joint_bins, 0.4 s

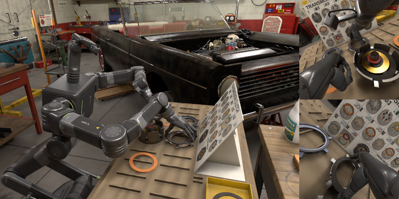R joints 97 27 -79 94 -129 84 -113, 623 -82 36, 0 0 -100, 100 -4 0, 96, tips 15 -22 117, 21 110 122, 4 117 118, -13 107 121, -28 105 102. L joints 102 41 -84 122 60 -69 82, 490 36 55, -5 -30 -95, -98 18 0, 0, tips 17 -40 106, 19 -50 107, 7 -44 68, -10 -41 60, -21 -41 55. Torso joints 147. Base. Camera 589 -1014 642, -11 91 -40, 99 11 -3

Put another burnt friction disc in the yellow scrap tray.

130 128 129 128 130 130 127 255 128 128 128 128 128 128 128 128 128 128 128 128 128 128 128 128 128 128 128 128 128 128 0 128 128 128 128 128 128 128 128 128 128 128 128 128 128 128 128 128 128 128
